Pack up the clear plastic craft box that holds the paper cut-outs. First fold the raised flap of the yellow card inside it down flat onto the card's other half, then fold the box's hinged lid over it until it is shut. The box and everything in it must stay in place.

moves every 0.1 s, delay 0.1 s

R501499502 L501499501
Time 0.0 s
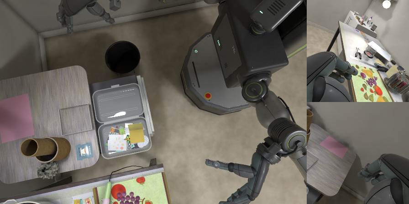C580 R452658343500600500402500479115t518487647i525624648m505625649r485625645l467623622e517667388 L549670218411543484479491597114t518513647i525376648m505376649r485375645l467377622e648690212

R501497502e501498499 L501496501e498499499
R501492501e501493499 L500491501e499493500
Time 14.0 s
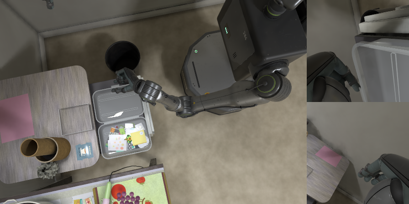C580 R452625343500600500402500479115t518487647i525624648m505625649r485625645l467623622e518634387 L456753318412546487493460409020t518471648i518417649m507448589r488452579l475454571e545781296

hold
hold
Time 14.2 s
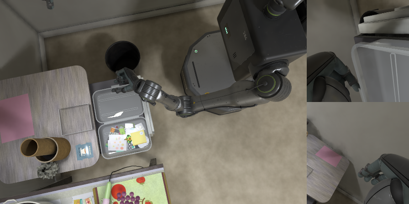C580 R452625343500600500402500479115t518487647i525624648m505625649r485625645l467623622e518634387 L456754318412546487492459409020t518471648i518417649m507448589r488452579l475454571e545781296

hold
hold
L500498500
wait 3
L504501492495497500500
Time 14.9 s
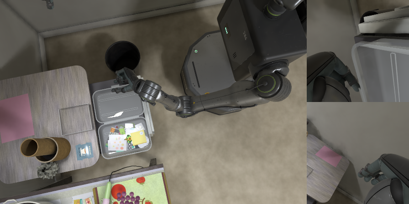C580 R452625343500600500402500479115t518487647i525624648m505625649r485625645l467623622e518634387 L456754318412547487492459409020t518471648i518417649m507448589r488452579l475454571e544781296

L506503484490494500500
L505503485491494500500
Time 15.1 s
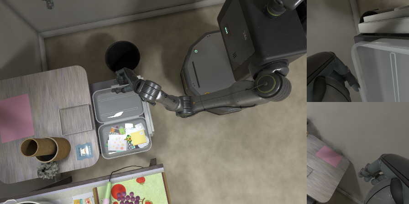C580 R452625343500600500402500479115t518487647i525624648m505625649r485625645l467623622e518634387 L456754317413546486493458409020t518471648i518417649m507448589r488452579l475454571e544781296

L503500491496496500500
L503494497503495503500
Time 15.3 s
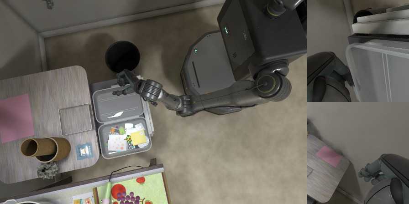C580 R452625343500600500402500479115t518487647i525624648m505625649r485625645l467623622e518634387 L457754314413545480496453412020t518471648i518417649m507448589r488452579l475454571e545782297

L503489499510492505500
L504484499515489507500
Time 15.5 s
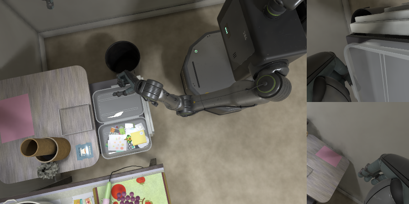C580 R452625343500600500402500479115t518487647i525624648m505625649r485625645l467623622e518634387 L457754313413545478498453412020t518471648i518417649m507448589r488452579l475454571e545782297

L504480498519489507500
L504477497520489506500
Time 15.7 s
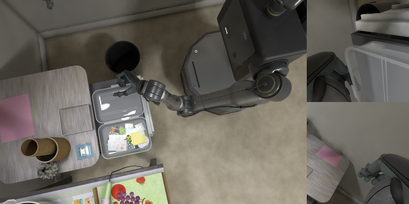C580 R452625343500600500402500479115t518487647i525624648m505625649r485625645l467623622e518634387 L458752313413543476505460408021t518471648i518417649m507448589r488452579l475454571e546783297

L504475496521490504500i500501500
L504472494521490503500
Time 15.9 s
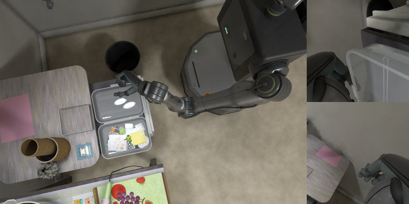C580 R452625343500600500402500479115t518487647i525624648m505625649r485625645l467623622e518634387 L458748312413543475513472405021t518471648i518417649m507448589r488452579l475454571e547784295

L505470492521490501500
L506466489521489500500
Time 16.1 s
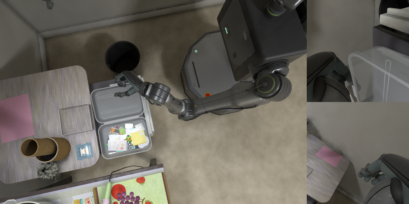C580 R452625343500600500402500479115t518487647i525624648m505625649r485625645l467623622e518634387 L459744311414545476519484403021t518471648i518417649m507448589r488452579l475454571e547783291

L507464486521488498500
L508461481520487497500
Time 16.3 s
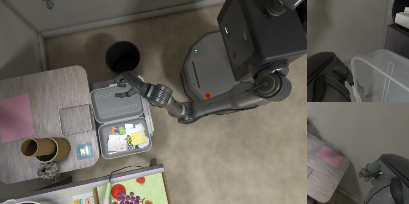C580 R452625343500600500402500479115t518487647i525624648m505625649r485625645l467623622e518634387 L460739309416548476525496403021t518471648i518417650m507448589r488452579l475454571e546781286

L508461477519487495500
L510461473518486495500
